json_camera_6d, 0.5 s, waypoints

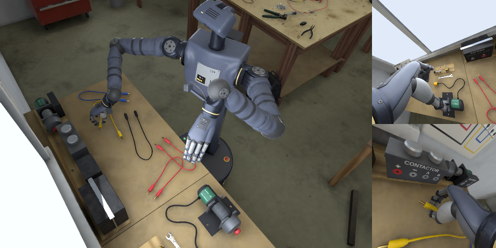R -472 -5 1464, -3 68 73, -100 4 -9, 11, tips 15 35 124, 24 61 125, 6 61 124, -10 42 56, -22 42 51. L 31 76 940, -5 61 79, 49 -68 55, 96, tips 15 12 123, 21 -106 124, 4 -106 125, -13 -107 122, -28 -104 102. Base. Camera 1248, 5 -61 -79
{"right": {"position": [-0.472, -0.005, 1.464], "rotation": [0.091, 0.729, -0.679, -0.995, 0.043, -0.088], "gripper": 0.011, "thumb": [0.015, 0.035, 0.124], "index": [0.024, 0.061, 0.125], "middle": [0.006, 0.061, 0.124], "ring": [-0.010, 0.042, 0.056], "little": [-0.022, 0.042, 0.051]}, "left": {"position": [0.031, 0.076, 0.940], "rotation": [-0.872, -0.412, 0.266, 0.488, -0.675, 0.553], "gripper": 0.096, "thumb": [0.015, 0.012, 0.123], "index": [0.021, -0.106, 0.124], "middle": [0.004, -0.106, 0.125], "ring": [-0.013, -0.107, 0.122], "little": [-0.028, -0.104, 0.102]}, "base": [0.000, 0.000, 0.000]}

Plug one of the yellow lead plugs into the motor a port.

{"right": {"position": [-0.527, -0.063, 1.495], "rotation": [-0.188, 0.718, -0.670, -0.980, -0.181, 0.081], "gripper": 0.000, "thumb": [0.017, 0.052, 0.117], "index": [0.022, 0.053, 0.122], "middle": [0.005, 0.053, 0.121], "ring": [-0.011, 0.042, 0.056], "little": [-0.021, 0.042, 0.051]}, "left": {"position": [0.031, 0.076, 0.940], "rotation": [-0.872, -0.411, 0.266, 0.488, -0.675, 0.554], "gripper": 0.096, "thumb": [0.015, 0.012, 0.123], "index": [0.021, -0.106, 0.124], "middle": [0.004, -0.106, 0.125], "ring": [-0.013, -0.107, 0.122], "little": [-0.028, -0.104, 0.102]}, "base": [0.000, 0.000, 0.000]}
